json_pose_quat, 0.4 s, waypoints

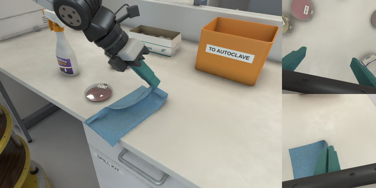R 857 -172 989, 61 2 -79, 47 -81 34, 2. L 633 291 1098, 0 0 -100, 0 -100 0, 110. Camera 750 -605 1286, 13 78 -61, 99 -17 -1
{"right": {"position": [0.857, -0.172, 0.989], "rotation": [0.090, 0.899, 0.293, 0.312], "gripper": 0.002}, "left": {"position": [0.633, 0.291, 1.098], "rotation": [0.000, 1.000, 0.000, -0.001], "gripper": 0.110}}

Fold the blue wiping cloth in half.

{"right": {"position": [0.845, -0.096, 0.973], "rotation": [0.145, 0.787, 0.500, 0.332], "gripper": 0.000}, "left": {"rotation": [0.000, 1.000, 0.000, 0.000]}}
